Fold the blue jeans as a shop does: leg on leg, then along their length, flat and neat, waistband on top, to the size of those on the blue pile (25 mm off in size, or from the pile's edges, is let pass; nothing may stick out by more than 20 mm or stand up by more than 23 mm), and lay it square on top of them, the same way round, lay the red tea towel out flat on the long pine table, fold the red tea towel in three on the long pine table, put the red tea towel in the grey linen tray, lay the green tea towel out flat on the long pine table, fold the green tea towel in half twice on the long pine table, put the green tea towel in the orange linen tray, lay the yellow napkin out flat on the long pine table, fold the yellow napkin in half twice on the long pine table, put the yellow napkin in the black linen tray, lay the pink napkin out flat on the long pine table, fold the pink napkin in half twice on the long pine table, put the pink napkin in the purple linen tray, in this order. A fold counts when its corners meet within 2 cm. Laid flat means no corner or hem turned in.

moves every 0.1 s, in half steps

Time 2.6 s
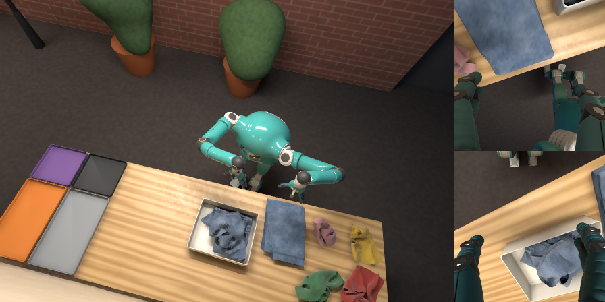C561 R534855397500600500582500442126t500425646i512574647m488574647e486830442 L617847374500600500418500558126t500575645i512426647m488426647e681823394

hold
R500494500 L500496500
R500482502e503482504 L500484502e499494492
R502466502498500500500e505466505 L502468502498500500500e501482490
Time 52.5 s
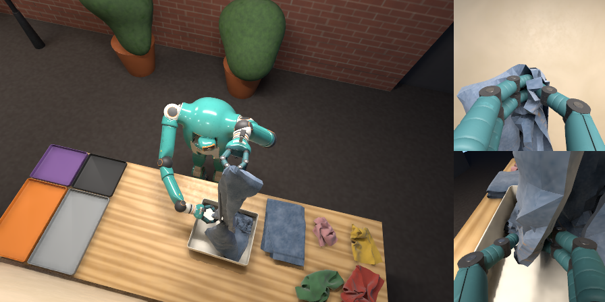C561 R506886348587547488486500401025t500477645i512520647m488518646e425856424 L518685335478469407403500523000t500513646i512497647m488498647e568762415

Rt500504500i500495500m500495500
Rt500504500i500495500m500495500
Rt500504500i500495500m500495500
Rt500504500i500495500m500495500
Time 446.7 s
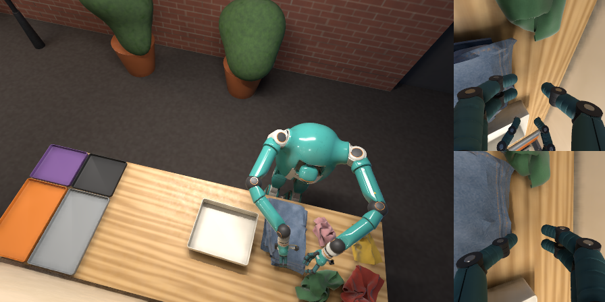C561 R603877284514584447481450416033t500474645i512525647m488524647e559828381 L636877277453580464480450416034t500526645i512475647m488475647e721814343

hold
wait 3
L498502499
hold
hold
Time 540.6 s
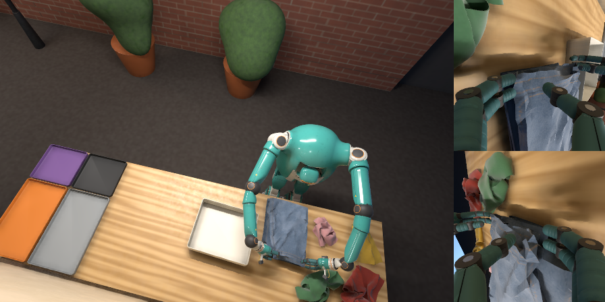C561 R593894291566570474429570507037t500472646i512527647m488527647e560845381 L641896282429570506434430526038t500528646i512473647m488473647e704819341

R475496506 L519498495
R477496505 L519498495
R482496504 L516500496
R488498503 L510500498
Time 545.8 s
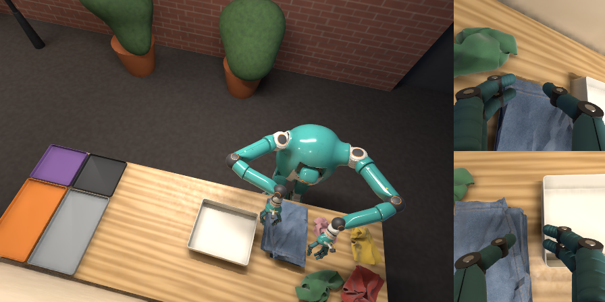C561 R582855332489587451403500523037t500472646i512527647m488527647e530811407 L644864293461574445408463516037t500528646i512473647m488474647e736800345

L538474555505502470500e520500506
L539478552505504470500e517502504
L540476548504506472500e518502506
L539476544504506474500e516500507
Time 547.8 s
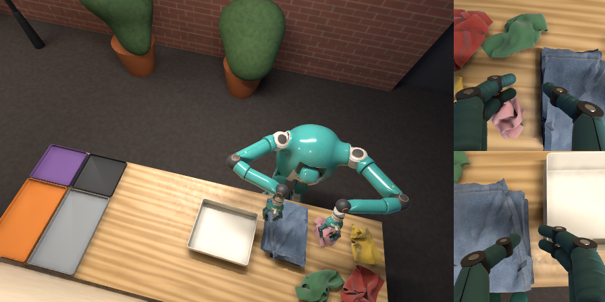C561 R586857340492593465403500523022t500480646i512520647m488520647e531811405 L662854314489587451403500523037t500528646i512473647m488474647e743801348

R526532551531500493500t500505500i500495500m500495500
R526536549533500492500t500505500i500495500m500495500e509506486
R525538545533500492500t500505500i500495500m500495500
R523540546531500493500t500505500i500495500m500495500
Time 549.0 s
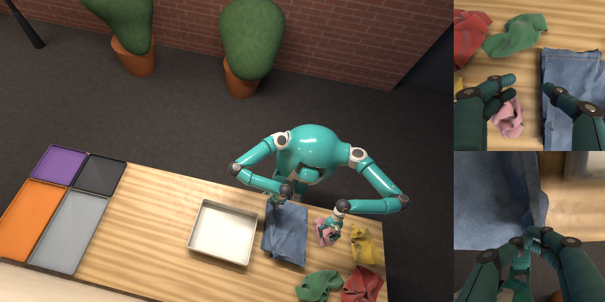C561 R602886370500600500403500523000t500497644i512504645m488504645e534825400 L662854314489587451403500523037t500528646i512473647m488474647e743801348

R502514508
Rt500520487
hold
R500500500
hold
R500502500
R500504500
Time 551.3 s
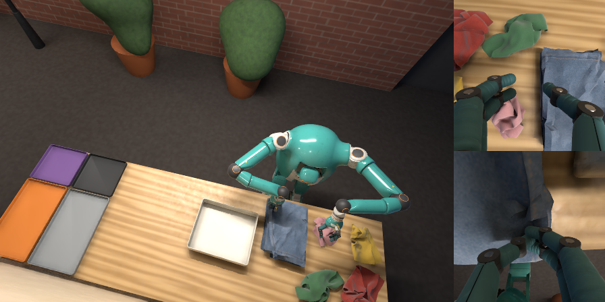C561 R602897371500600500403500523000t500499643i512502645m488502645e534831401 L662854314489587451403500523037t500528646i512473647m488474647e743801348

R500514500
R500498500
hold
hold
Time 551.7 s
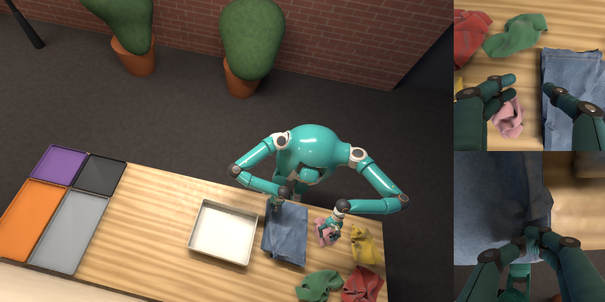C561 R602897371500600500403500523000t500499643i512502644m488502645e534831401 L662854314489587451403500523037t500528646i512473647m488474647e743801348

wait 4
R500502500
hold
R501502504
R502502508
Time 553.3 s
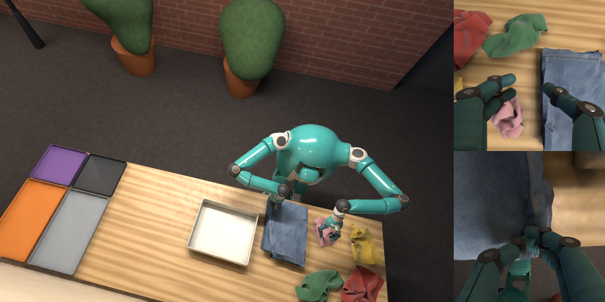C561 R603898375500600500403500523000t500499643i512502644m488502645e533832402 L662854314489587451403500523037t500528646i512473647m488474647e743801348

hold
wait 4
R500490502500500498500
R502476501
R500462500
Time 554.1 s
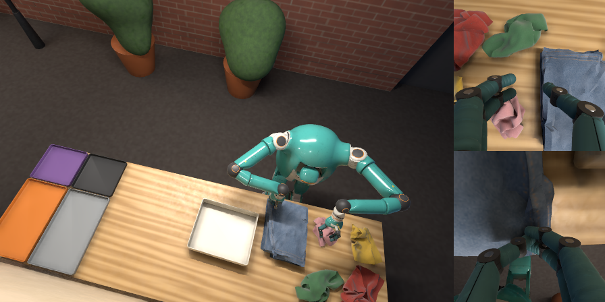C561 R603895375501600499403501523000t500499643i512502645m488502645e533831402 L662854314489587451403500523037t500528646i512473647m488474647e743801348

R499452494
R496444472
R494446448
R495454427
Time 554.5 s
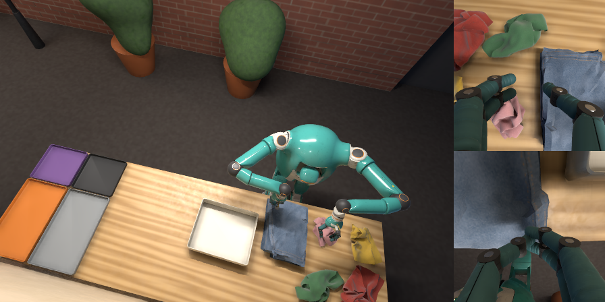C561 R602884369501600499403501523000t500499643i512502645m488502645e534824401 L662854314489586451403500523037t500528646i512473647m488474647e743801348

R498466414
R500478414496500501500
R503486417492500502500
R505490417488500503500
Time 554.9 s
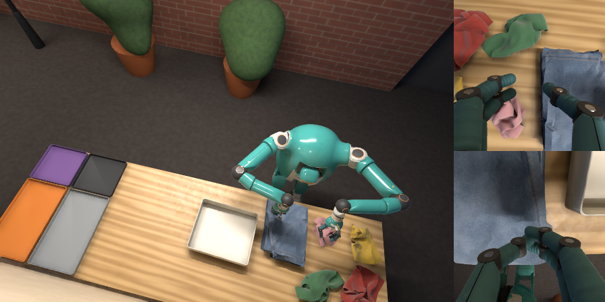C561 R602879351500600497403501523000t500499643i512502645m488502645e539823393 L662854314489587451403500523037t500528646i512473647m488474647e743801348

R505494415486500503500
R504498413484500504500
R502500413484500504500
R502500413484500504500
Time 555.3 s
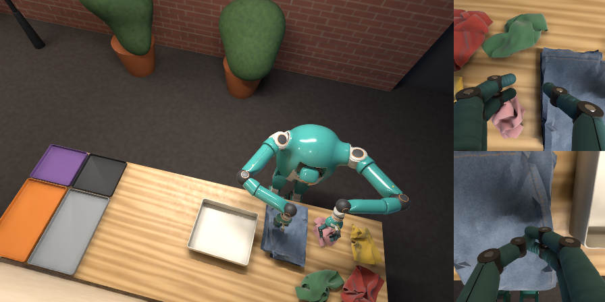C561 R603878332498599488403501523000t500499643i512502645m488502645e546823386 L662854314489587451403500523037t500528646i512473647m488474647e743801348

R503500415484500504500
R502500419486502503500
R498502422486502503500
R496512423488500503500
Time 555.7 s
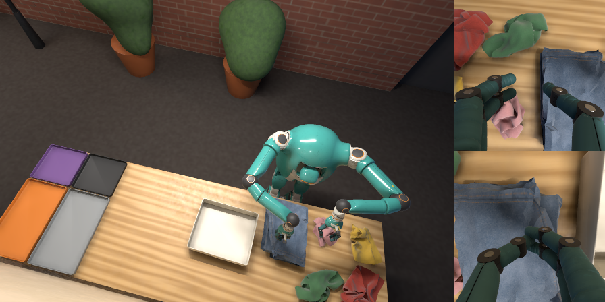C561 R603878314495597478403501523000t500499643i512502645m488502645e554823381 L662854314489586451403500523037t500528646i512473647m488474647e743801348

R495524427492500502500
R496532437
R494538450
R494534464
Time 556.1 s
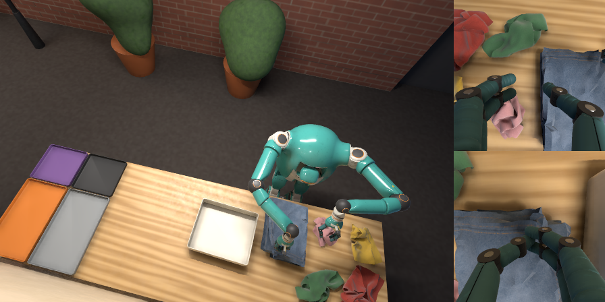C561 R602884300495597475403501523000t500499643i512502645m488502645e563827376 L662854314489587451403500523037t500528646i512473647m488474647e743801348

R497524478
R500512490
hold
hold
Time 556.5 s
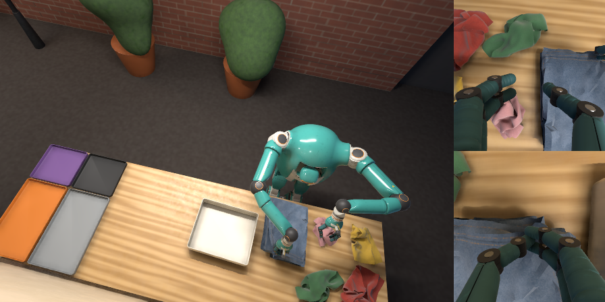C561 R602888297495597475403501523000t500499643i512502645m488502645e565828375 L662854314489586451403500523037t500528646i512473647m488474647e743801348

hold
R500502502
R500506502
R502508501
R504508501
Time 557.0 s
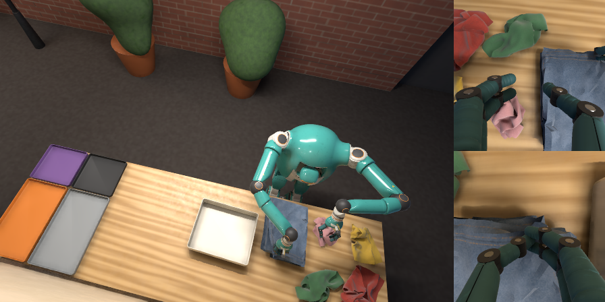C561 R602889297495597475403501523000t500499643i512502645m488502645e565829375 L662854314489587451403500523037t500528646i512473647m488474647e743801348

R502508500
R500510500
R500510502
R500510502
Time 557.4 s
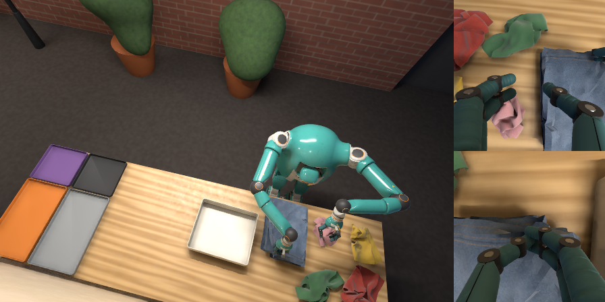C561 R602891297495597475403501523000t500499643i512502645m488502645e565830375 L662854314489587451403500523037t500528646i512473647m488474647e743801348

R500510502
R500512502
R502512501
R502512501
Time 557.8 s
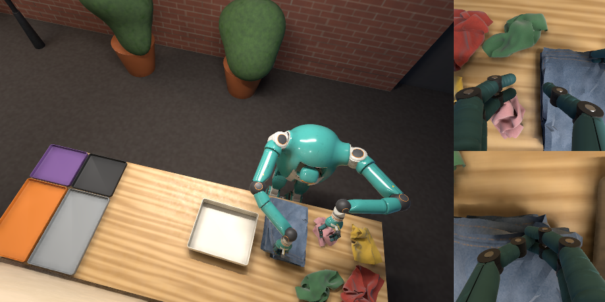C561 R602893298495597475403501523000t500499643i512502645m488502645e565831375 L662854314489587451403500523037t500528646i512473647m488474647e743801348

R501512504
R501512504
R500512502
R502512501
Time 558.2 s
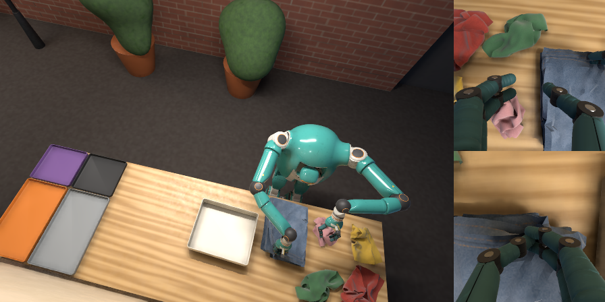C561 R603895298495597475403501523000t500500643i512502645m488502645e565832375 L662854314489586451403500523037t500528646i512473647m488474647e743801348

R502512501
R500498500
hold
hold
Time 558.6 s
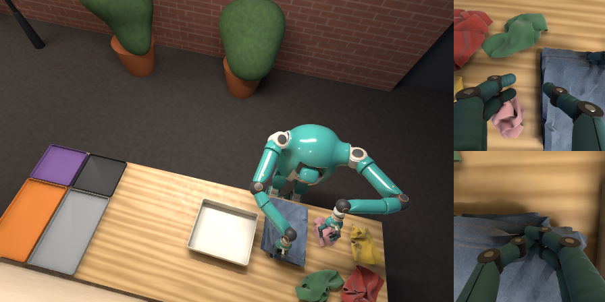C561 R603896298495597475403501523000t500500643i512502645m488502645e565832375 L662854314489587451403500523037t500528646i512473647m488474647e743801348

hold
hold
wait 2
R500502500498498500500
hold
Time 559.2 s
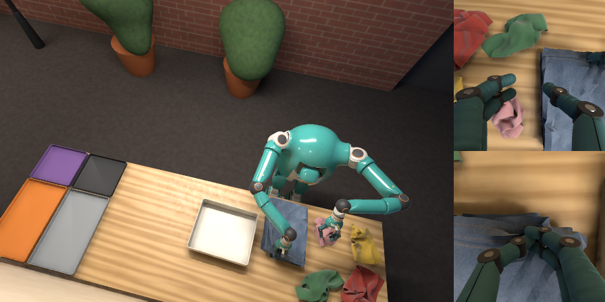C561 R603896298495596474403501523000t500500643i512502645m488502645e565832375 L662854314489587451403500523037t500528646i512473647m488474647e743801348

hold
R500502498
R499502496
R499502494
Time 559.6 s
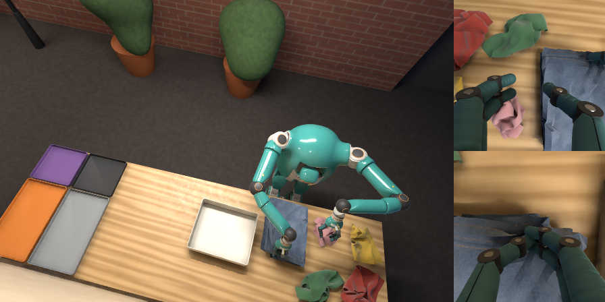C561 R603896298495596474403501523000t500500643i512502645m488502645e565833375 L662854314489587451403500523037t500528646i512473647m488474647e743801348

R499502494
R499502494
R499502494
R499502494
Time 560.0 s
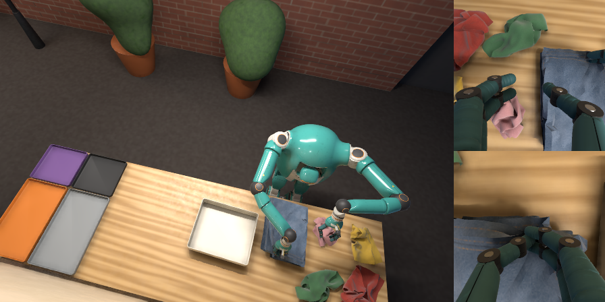C561 R602896297495596474403501523000t500500643i512502645m488502645e566833375 L662854314489587451403500523037t500528646i512473647m488474647e743801348

hold
R500502498
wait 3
R500492498500500502500t500517489i500486493m500486493
R498478499t500501497i500501499m500501499
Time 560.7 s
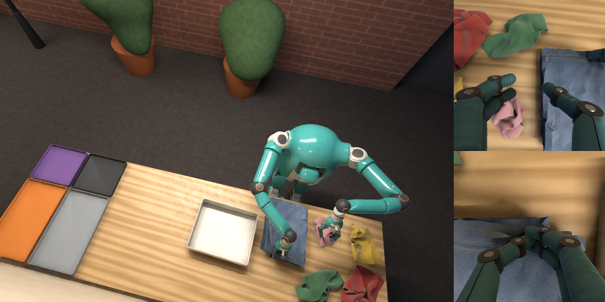C561 R602895296494596474403500523000t500499643i512502645m488502645e566832375 L662854314489587451403500523037t500528646i512473647m488474647e743801348

R498460499t500479503i500519502m500519502
R498446500t500466503i500534502m500534502
R499434504497500503500t500462503
R498432511493500504500i500524500m500524500
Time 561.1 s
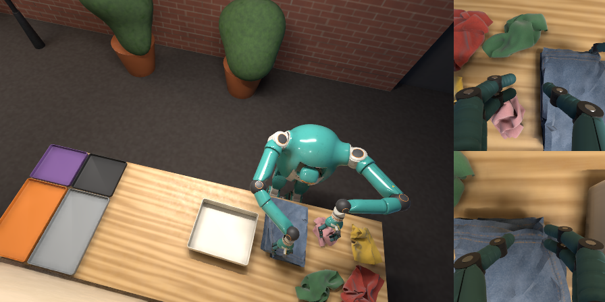C561 R602883297493596472403499522049t500465646i512532647m488532647e565826375 L662854314489586451403500523037t500528646i512473647m488474647e743801348

R499432521490500502500
R498436533490500502500
R496440544490500502500i500503500m500503500
R494446553490500502500
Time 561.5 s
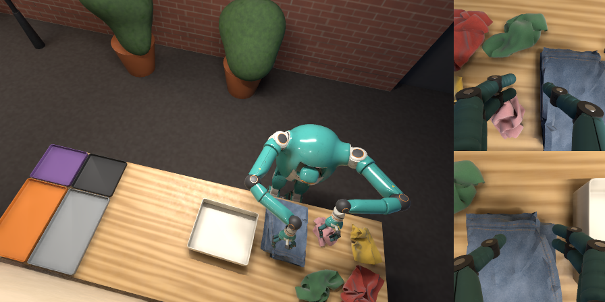C561 R601869304491593464403499523065t500458646i512540647m488540647e557819379 L662854314489587451403500523037t500528646i512473647m488474647e743801348

R492448563490500502500
R490448570488500503500
R488450581488500503500
R486456588490500502500
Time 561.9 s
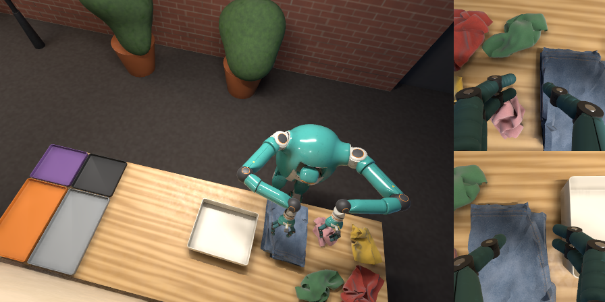C561 R599858321489589456403499523066t500458646i512541647m488541647e545813388 L662854314489587451403500523037t500528646i512473647m488474647e743801348

R487466583492500502500
R487476575494500501500
R489484556496500501500
R491490539
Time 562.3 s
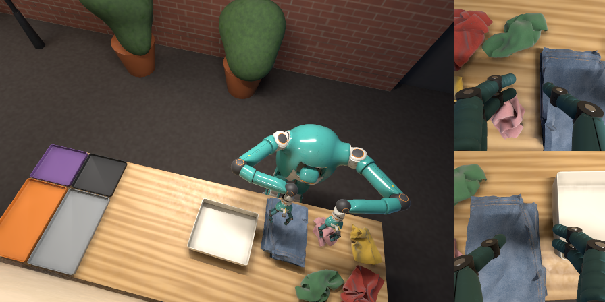C561 R596852335488586451403500523066t500458646i512541647m488541647e537809397 L662854314489587451403500523037t500528646i512473647m488474647e743801348

R496494519500500500500
R499498506
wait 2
B500501500
B501504500
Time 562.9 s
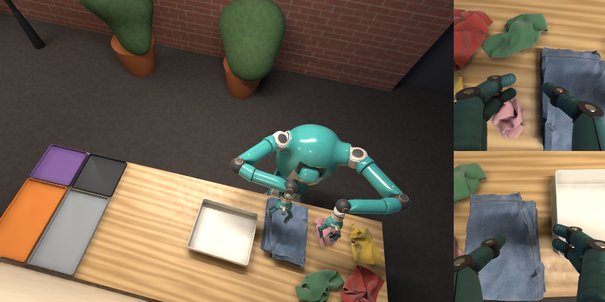C561 R596852337488587451403500522066t500458646i512541647m488541647e536809399 L662854314489587451403500523037t500528646i512473647m488474647e743801348

B502509500
B502514500
B503519499
B503523499
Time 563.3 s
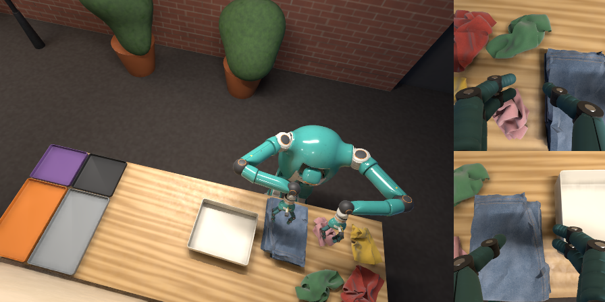C561 R601852335488587451403500523066t500458646i512541647m488541647e541809397 L667854311489587451403500523037t500528646i512473647m488474647e748801346

B504527499
B505530500
B505532499
B505534499
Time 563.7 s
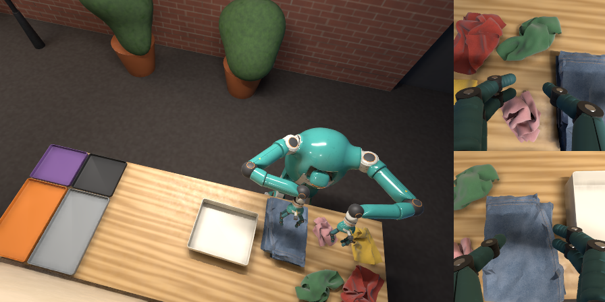C561 R612852330488587451403500523066t500458646i512541647m488541647e553809392 L679854307489587451403500523037t500528646i512473647m488474647e760801341

B506536499
B506537499
B506537499
B505537499
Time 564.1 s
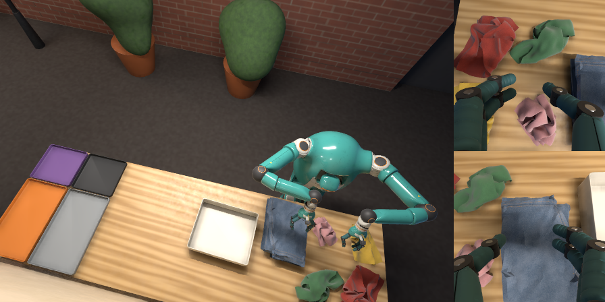C561 R627852324488587451403500523066t500458646i512541647m488541647e568809387 L694854300488587451403500523037t500528646i512473647m488474647e775801334

B505536500
B505534500
B505532499
B505529499
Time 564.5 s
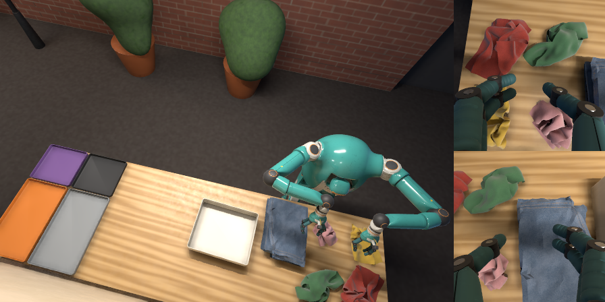C561 R641852318488587451403500523066t500458646i512541647m488541647e582809381 L708854295488586451403500523037t500528646i512473647m488474647e789801329

B504525499
B503521499
B503518500
B502513500
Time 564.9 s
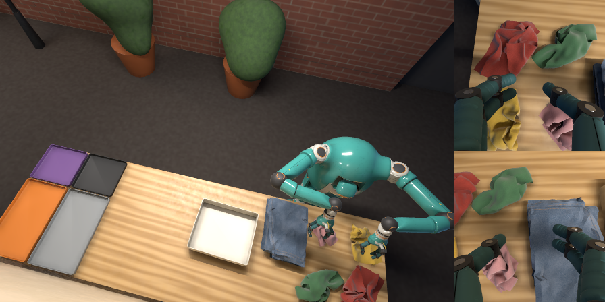C561 R650852315488587451403500523066t500458646i512541647m488541647e591809378 L716854291488586451403500524037t500528646i512473647m488474647e798801325

B501508500
hold
hold
hold
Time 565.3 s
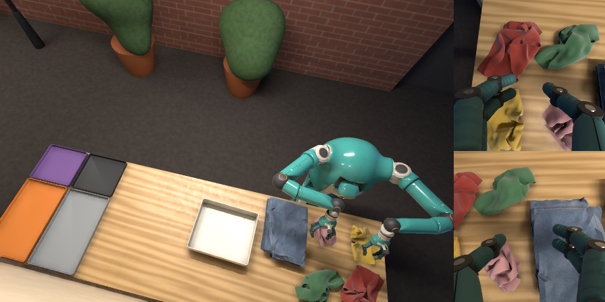C561 R652852314488587451403500523066t500458646i512541647m488541647e593809377 L718854291488587451403500524037t500528646i512473647m488474647e800801324

hold
hold
L511504487498500500500t500503500i500497500m500497500
L520506474496500501500t500511500i500489500m500489500
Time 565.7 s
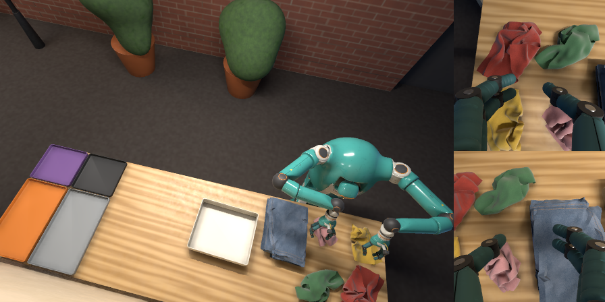C561 R652852314488587451403500523066t500458646i512541647m488541647e593809377 L719854289488586451403500524038t500528646i512473647m488473647e800801324

L537508456494500501500t500514500i500486500m500486500
L548510443492500502500
L552510436490500502500
L552510434490500502500
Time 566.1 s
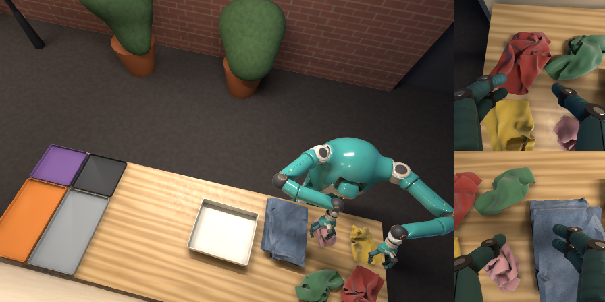C561 R652852314488587451403500523066t500458646i512541647m488541647e593809377 L728856278487583446403500524064t500541646i512460647m488460647e808804327

L552512434490498502500
L551514438491498504500
L540510451493500504500
L526504465494500501500
